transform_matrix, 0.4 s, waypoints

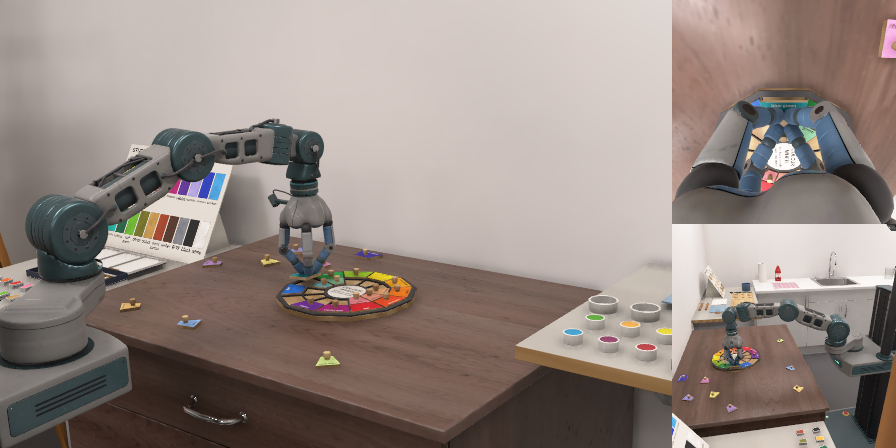R 721 -26 903, 0 0 -100, 63 -77 0, 7, tips 0 -14 157, 13 0 156, 0 12 156, -13 0 156. Base. Camera -853 -1314 1508, 77 59 -25, 60 -80 -5
matrix: 0.774 0.634 0.001 0.721 0.634 -0.774 0.001 -0.026 0.001 0.000 -1.000 0.903; gripper: 0.007; thumb: 0.000 -0.014 0.157; index: 0.013 0.000 0.156; middle: 0.000 0.012 0.156; ring: -0.013 0.000 0.156
base: 0.000 0.000 0.000

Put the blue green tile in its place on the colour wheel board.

matrix: 0.773 0.635 0.002 0.721 0.635 -0.773 0.001 -0.027 0.002 0.000 -1.000 0.888; gripper: 0.000; thumb: 0.000 -0.006 0.153; index: 0.002 0.001 0.151; middle: 0.000 0.001 0.150; ring: -0.002 0.001 0.150
